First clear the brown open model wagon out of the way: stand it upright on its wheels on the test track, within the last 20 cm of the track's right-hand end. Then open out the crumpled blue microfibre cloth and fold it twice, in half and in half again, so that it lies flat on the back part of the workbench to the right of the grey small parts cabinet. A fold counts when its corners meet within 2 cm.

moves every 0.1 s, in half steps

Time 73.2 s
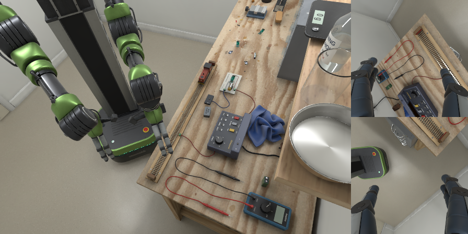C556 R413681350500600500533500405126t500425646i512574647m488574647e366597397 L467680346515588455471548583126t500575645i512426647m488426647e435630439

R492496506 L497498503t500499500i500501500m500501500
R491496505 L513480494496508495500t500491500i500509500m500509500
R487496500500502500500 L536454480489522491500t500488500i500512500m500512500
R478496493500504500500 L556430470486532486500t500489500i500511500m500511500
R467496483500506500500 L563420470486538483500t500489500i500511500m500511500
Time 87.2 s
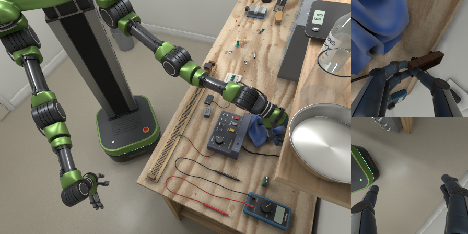C556 R380762327500600501507501400126t500425646i512574647m488574647e346680385 L581707351539581456583449479000t500509645i512490646m488495646e481672439

R495436507e503434495 L495436504e502438499
R495442507e502440499 L495442504e502438499
R495442507e502440499 L495442504e500438497
R494442508e502440499 L495442504e500438497
R495442510e502440499 L495442504e500438497
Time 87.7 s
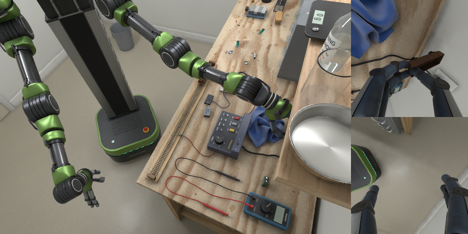C556 R380748327500600501507501400126t500425646i512574647m488574647e347667384 L582694351539581455583449479000t500509645i512490646m488495646e481660439

R495442510e502442499 L495442504e500438497
R497442508e502442499 L495442504e500438497
R495440507e502438496 L495438504e500438497
R494440508e502438496 L494440505e500440497
R494442508e500440497 L494440505e500440497
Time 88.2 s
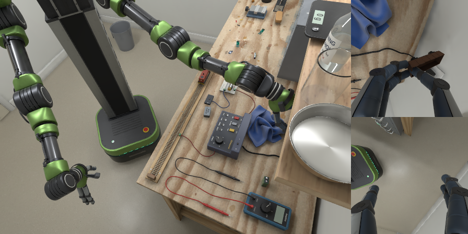C556 R380736327500600501507501400126t500425646i512574647m488574647e347654384 L582682351539581455583449479000t500509645i512490646m488495646e481647439

R494440508e502440499 L494442505e500438497
R494442508e502442499 L495442504e502436496
R495442510e502442499 L495442504e502436496
R495442510e502442499 L495442504e502438496
R495442510e502440499 L494442505e500438497
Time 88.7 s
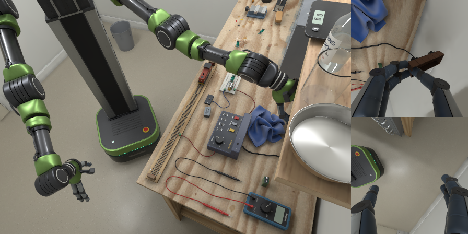C556 R380724327500600501507501400126t500425646i512574647m488574647e347642384 L582669351539581455583449479000t500509645i512490646m488495646e481635439

R494442508e502442499 L494442505e500438497
R494444508e502444499 L494444505e500438497
R494448508e500450500 L495448504e502436496
R494458508e502444499 L495458504e502440496
R494468508e502456496 L495468504e502456496
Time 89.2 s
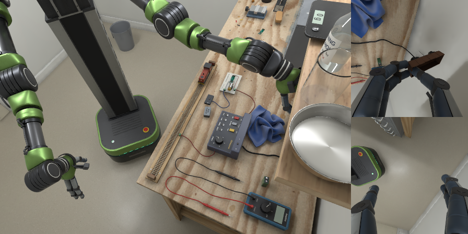C556 R380712327500600500507500400126t500425646i512574647m488574647e346630385 L582658351539581455583449479000t500509645i512490646m488495646e481623439

R495480507e502470496 L494480505e500472497
hold
hold
hold
hold
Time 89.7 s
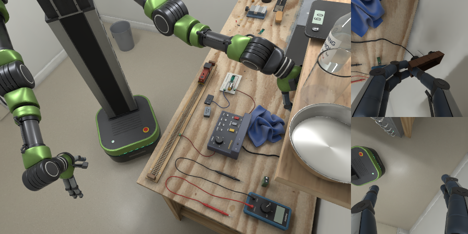C556 R380711327500600500507500400126t500425646i512574647m488574647e347627384 L582657351539581456583449479000t500509645i512490646m488495646e481620439

L465502511500492500500
L437512519500482500500
L413522524500476500500
Re500502503 L397524527500470500500
L384530530502466499500
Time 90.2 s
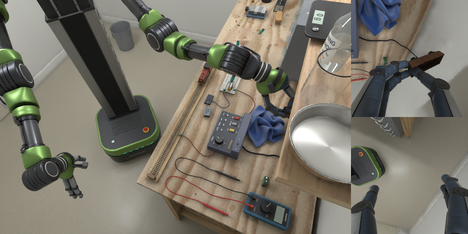C556 R380711327500600500507500400126t500425646i512574647m488574647e347626384 L566661355545581462586449492000t500509645i512490646m488495646e470640441

L375534533502462499500
L375536533502460499500
L377540531502460499500
L378544533503460500500
L378548530503458500500
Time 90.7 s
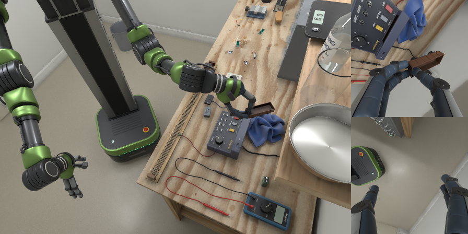C556 R380711327500600500507500400126t500425646i512574647m488574647e347626384 L539670363554581478584449518000t500509645i512490646m488495646e451657443

L381550527501456502500
L383554526501454502500
L386558526503454500500
L386562526503454500500
L387562525503454500500
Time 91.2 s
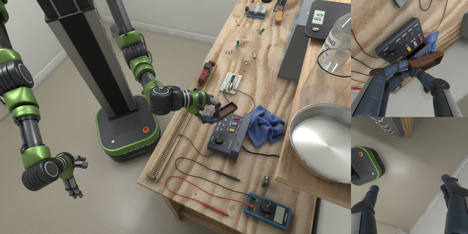C556 R380711327500600500507500400126t500425646i512574647m488574647e347626384 L514684369558581498573449545000t500509645i512490646m488495646e438662442

L393568523503456500500
L401578519503460500500
L414588513503466500500
L430594507503472500500
L454592505501482502500
